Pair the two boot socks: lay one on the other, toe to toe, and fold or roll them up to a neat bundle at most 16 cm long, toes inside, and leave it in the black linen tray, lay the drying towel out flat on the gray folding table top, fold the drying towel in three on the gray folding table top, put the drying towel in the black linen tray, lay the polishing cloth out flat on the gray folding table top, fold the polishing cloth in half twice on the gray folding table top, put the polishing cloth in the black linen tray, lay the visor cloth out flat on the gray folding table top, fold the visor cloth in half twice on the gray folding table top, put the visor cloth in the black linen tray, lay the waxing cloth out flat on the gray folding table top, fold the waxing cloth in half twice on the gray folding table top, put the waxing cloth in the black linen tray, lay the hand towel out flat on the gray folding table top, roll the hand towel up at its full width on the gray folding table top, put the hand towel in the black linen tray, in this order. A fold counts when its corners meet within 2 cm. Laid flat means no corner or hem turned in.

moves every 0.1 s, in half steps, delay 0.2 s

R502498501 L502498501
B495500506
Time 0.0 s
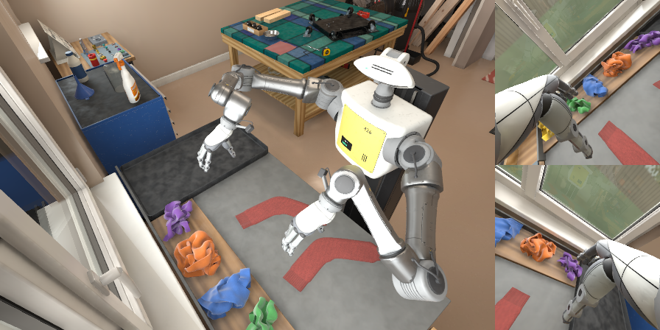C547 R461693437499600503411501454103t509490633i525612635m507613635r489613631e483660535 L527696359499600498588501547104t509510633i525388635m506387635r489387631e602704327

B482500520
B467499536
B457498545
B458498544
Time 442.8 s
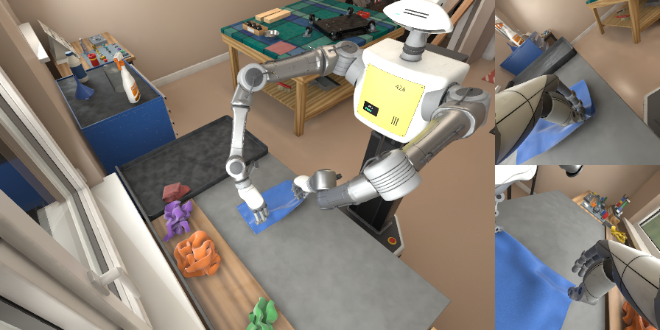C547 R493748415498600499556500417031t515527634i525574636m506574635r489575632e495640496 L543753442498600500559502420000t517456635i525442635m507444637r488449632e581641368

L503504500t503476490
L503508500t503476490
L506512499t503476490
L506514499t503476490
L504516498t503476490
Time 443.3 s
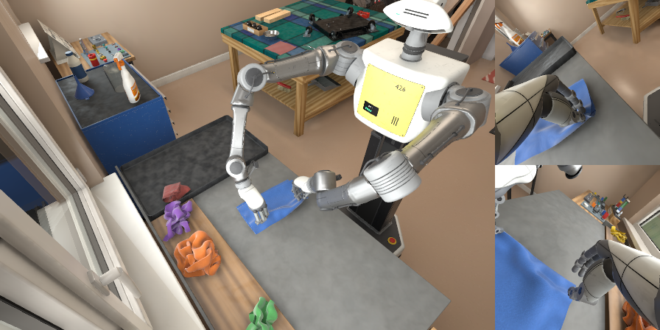C547 R493748415498600499556500417031t515527634i525574636m506574635r489575632e495640496 L543754442498600501559502420000t517456635i525442635m507444637r488449632e581642368

L504516498t503476490
L506516499t503476490
L506514502t503476490
L504510501t503476490
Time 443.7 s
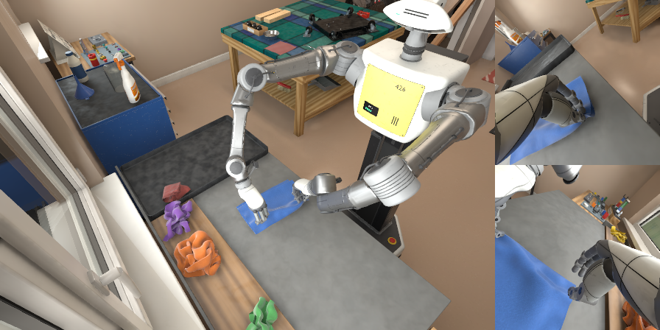C547 R493748415498600499556500417031t515527634i525574636m506574635r489575632e495640496 L544758442498600501559502420000t517456635i525442635m507444637r488449632e582646367

L503506500t503476490
Lt503476490
Lt503476490
Lt503476490
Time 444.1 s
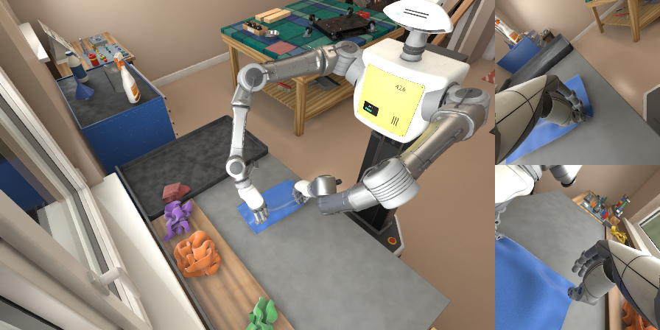C547 R493748415498600499556500417031t515527634i525574636m506574635r489575632e495640496 L544760442498600501559502420000t517456635i525442635m507444637r488449632e582648367

Lt503476490
Lt502479492i497510496m499507496r500498500
L506500499t500493496i499500499m499498498r500491500
L507498497t498510499i500488500m499489498r500483501
L506498495t497518499i500484500m499483499r500482500
L503498495t497520500i500484500m500485500r500489499
L505496496t498511500i500492500m500491500r500491499
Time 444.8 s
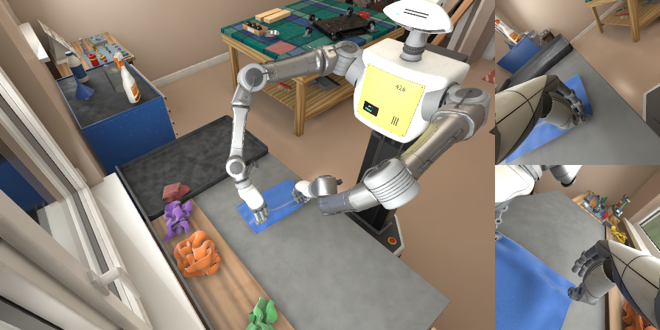C547 R493748415498600499556500417031t515527634i525574636m506574635r489575632e495640496 L545760441498600501559502420005t517458634i525436635m507438635r488437632e583648367

L505496496
L505496496m500499500
hold
hold
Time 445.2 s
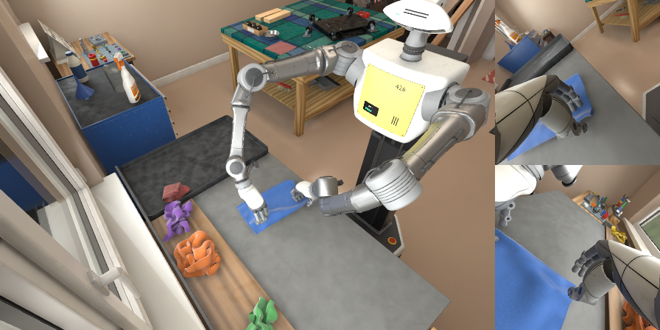C547 R493748415498600499556500417031t515527634i525574636m506574635r489575632e495640496 L545760440498600500560502420032t515474634i525425635m507426635r488425631e583648366

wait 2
R494496513t500499500i500501500m500502500r500501500 L503498500
R483492527t500498500i500502500m500503500r500502500
R472490544 L504496498
R466490552 L506492499
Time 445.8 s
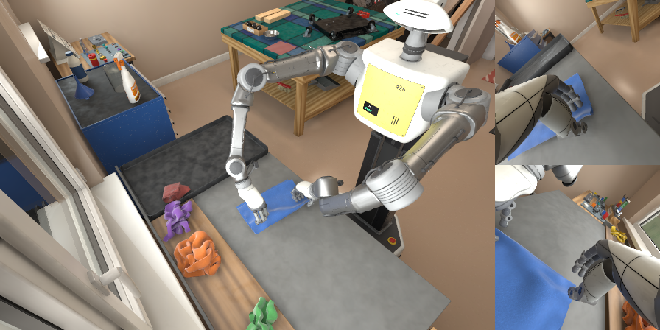C547 R492748416498600499556500417031t515527634i525575636m506574635r489575632e495640497 L545760440498600501559502420032t515474634i525425635m507425635r488425631e584648365

R462490554 L506490499
R463490552 L503490500
R468490549e493506534 L501488498
R472490546 L502486497
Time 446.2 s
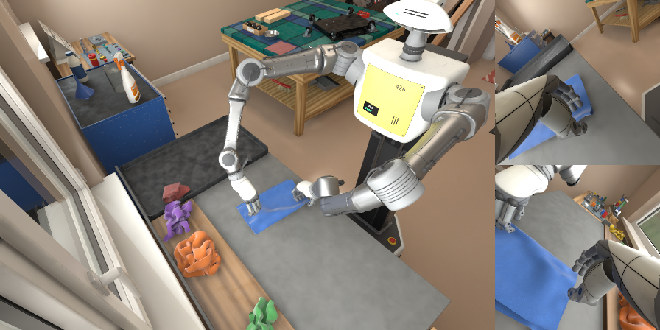C547 R485746426498600499556500417035t514525634i525576636m506577635r489577632e493638505 L546758439498600501559502420032t515474634i525425635m507425635r488425631e584647365

R477490543e495514535 L504486498
R481492541 L504486498
R481492533 L503482500
R483492527 L503482500
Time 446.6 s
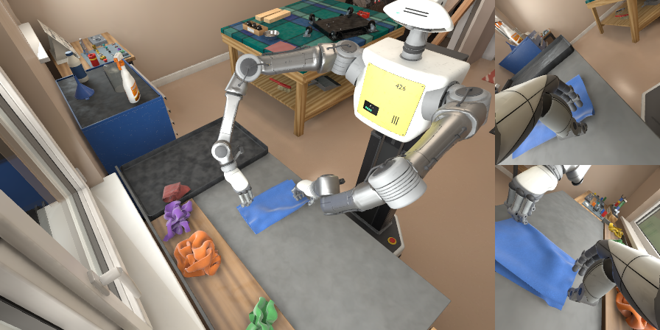C547 R478745436498600499556500417035t514525634i525576636m506577635r489577632e492639514 L546756439498600500559502420032t515474634i525425635m507425635r488425631e584645365

R488494521 L504482498
R490494518 L504480498
R494494513 L503480500
R497496508 L502482504
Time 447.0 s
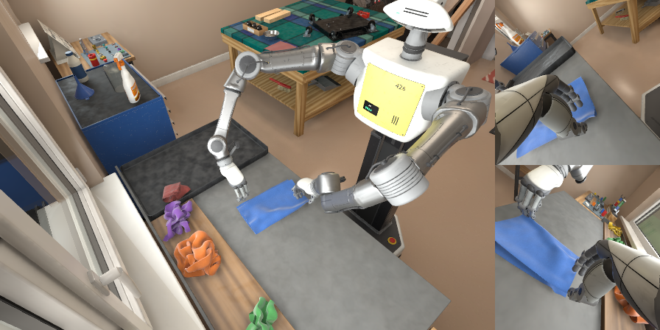C547 R474743442498600499556500417035t514525634i525576636m506577635r489577632e492639518 L546753439498600500559502420032t515474634i525425635m507425635r488425631e584641364

L494480513
L486476524
L473474542
L464472555
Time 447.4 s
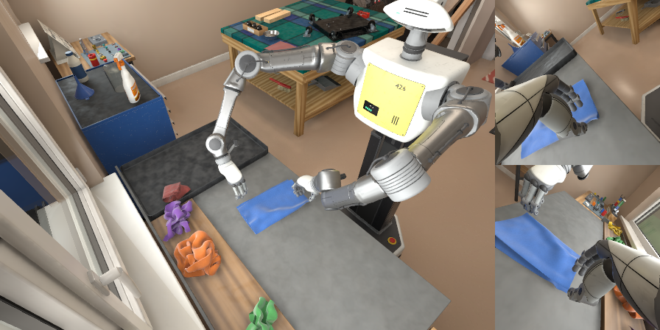C547 R473743444498600499556500417035t514525634i525576636m506577635r489577632e492638520 L545749440498600500559502420032t515474634i525425635m507425635r488425631e583637365

L466476552
L475480539
L489488519
hold
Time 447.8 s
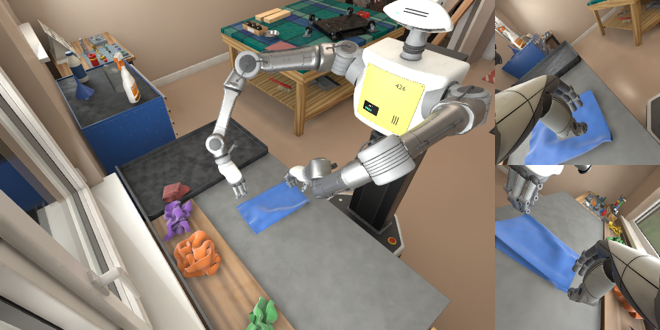C547 R473743444498600499556500417035t514525634i525576636m506577635r489577632e492638520 L538744450498600500559501420032t515474634i525425635m507425635r488425631e577633374

L503498500
hold
hold
R502498501
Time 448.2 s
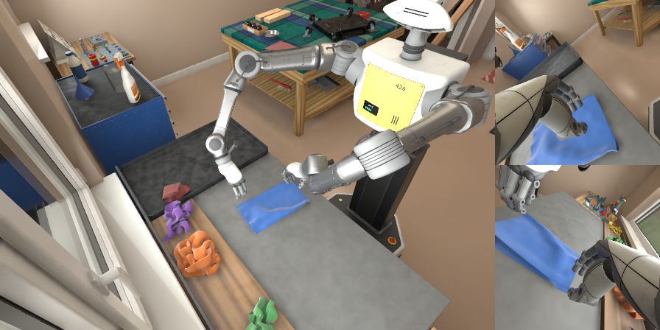C547 R473743444498600499556500417035t514525634i525576636m506577635r489577632e492638519 L536742452498600500559502420032t515474634i525425635m507425635r488425631e575632377

R502498501
hold
hold
R505506493 L498504513502502501500t500502500i500499500m500498500r500498500
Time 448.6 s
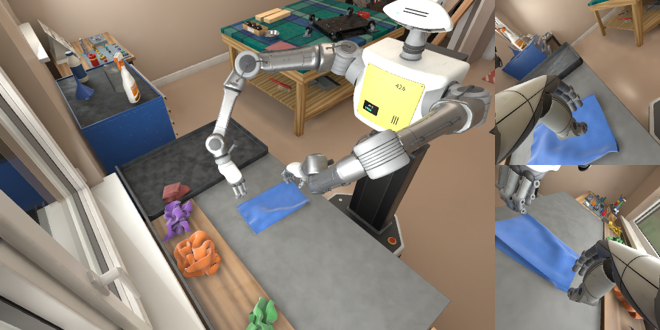C547 R473743444498600499556500417035t514525634i525576636m506577635r489577632e492638519 L536742452498600500559502420032t515474634i525425635m507425635r488425631e575632377

R508516486500502500500 L489512529502504501500
R511526478 L482520546500506500500
R513532475500504500500 L476524554499506502500i500499500
R514536476 L480528552499506502500
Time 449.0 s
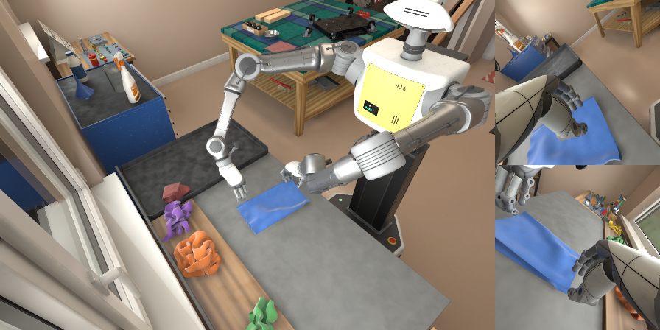C547 R473746442498600499555500417035t514525634i525576636m506577635r489577632e492640518 L534744456498600501558502418035t514475634i525424635m507424635r488423631e574634378

R513532478499504502500 L488528541500506500500
R510530485 L494526525502506501500
R507528493 L499526512500504503500
R507528497500502500500 L502528504
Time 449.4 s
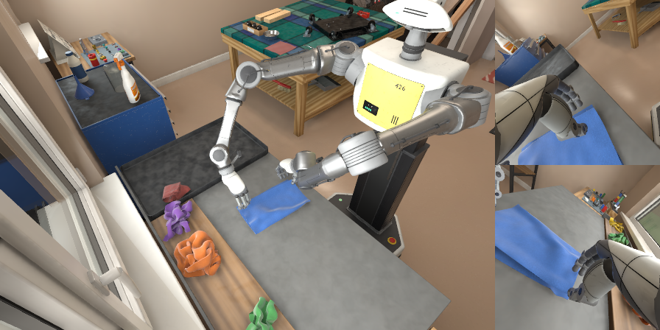C547 R475753437498600499553500415035t514525634i525576636m506577635r489577632e492646514 L530751466499600501554501416036t514475634i525423635m507423635r488423631e569641388

R504528501 L502528501
R502526501 L502526501
R502522501 L503524500
R503516500 L504520498
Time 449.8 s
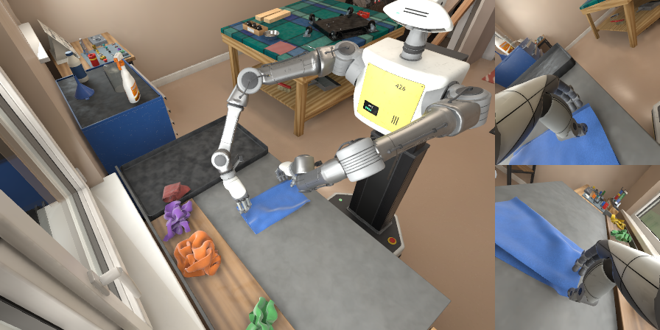C547 R476760437498600499552500415035t514525634i525576636m506577635r489577632e493652512 L530757467498600501553502415036t514475634i525423635m507423635r488423631e569648389

R504510501 L504512498
R504506501 L504504501
hold
hold
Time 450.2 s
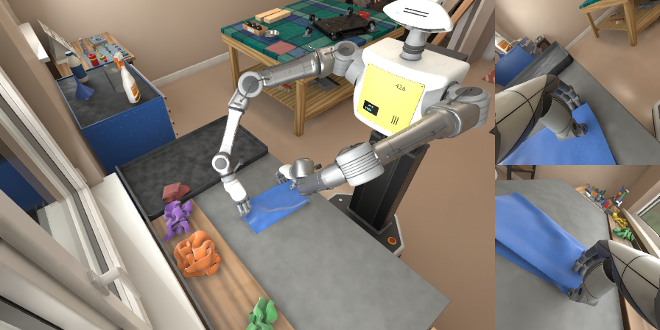C547 R476764437498600499552500415035t514525634i525576636m506577635r489577632e493656512 L530761467498600501553502415036t514475634i525423635m507423635r488423631e570652389

hold
L503500500
R503500500 L503502500
R503502500 L503502500
R503504500m501500501 L503504500
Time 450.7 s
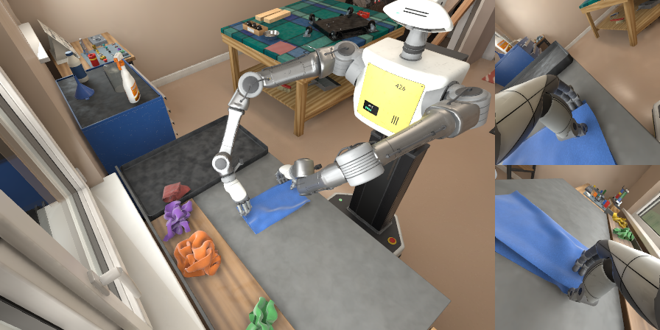C547 R476764437498600499552500415035t514525634i525576636m506577635r489577632e494656512 L530761467498600501553502415036t514475634i525423635m507423635r488423631e569653389

hold
Ri499501500 L503502500
hold
hold
R503504502502500501500 Lt500499500
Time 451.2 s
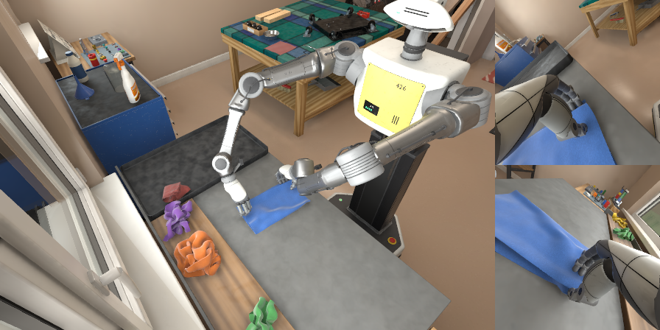C547 R476764436498600498552500415035t514525634i525576635m507576635r489577632e494657511 L530761467498600500553502415036t514476634i525423635m507423635r488423631e569653389

Rm500501501
hold
Rm499501501
hold
R503504502500500500500i501501500 L503502500500500500500
R502502501498500499500m500502501 L502502501498500499500
R502502501 Lt500500501
hold
